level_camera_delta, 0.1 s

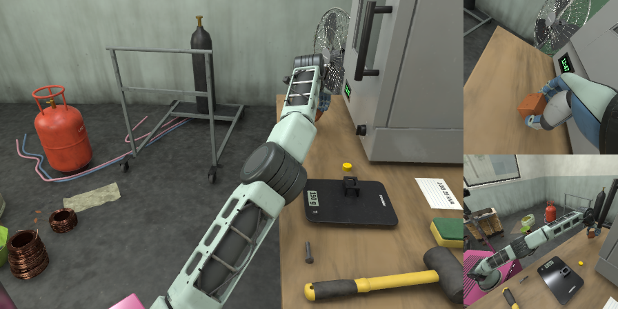R 262 551 1085, 0 100 0, 56 0 83, 35, tips 15 13 105, 17 62 105, 3 60 106, -11 59 102, -23 57 92. Camera 626, -2 55 83, 100 3 0

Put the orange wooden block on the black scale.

R501498499500500500485t499523495i500489497m501489497r500497500l500498500
